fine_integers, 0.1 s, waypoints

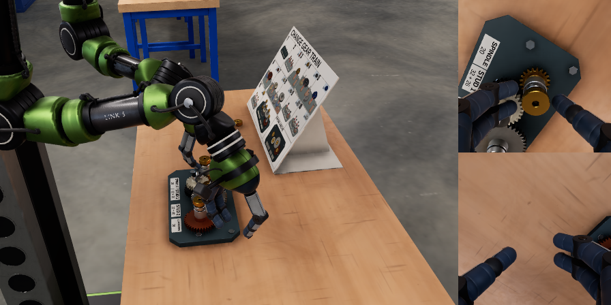R 391 -340 160, 0 0 -100, -72 69 0, 38, tips 0 -28 145, 12 27 146, -12 27 147. L 351 1 81, 1 0 -100, 89 45 1, 35, tips 0 27 146, 12 -25 147, -12 -25 147. Base. Camera 327 -951 698, 8 84 -53, 99 -10 -2
39088,-33994,16017,-12299,28903,-34,3794,0,-2773,14497,1151,2743,14618,-1152,2720,14693,35141,121,8146,16498,26662,56,3519,0,2699,14573,1151,-2512,14672,-1152,-2549,14684,0,0,0

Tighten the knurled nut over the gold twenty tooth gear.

39120,-33993,16007,-12299,28902,-33,3884,0,-2901,14491,1152,2740,14611,-1151,2751,14690,35145,183,8078,16524,26665,54,3439,0,2453,14571,1152,-2317,14669,-1151,-2293,14687,0,4,0
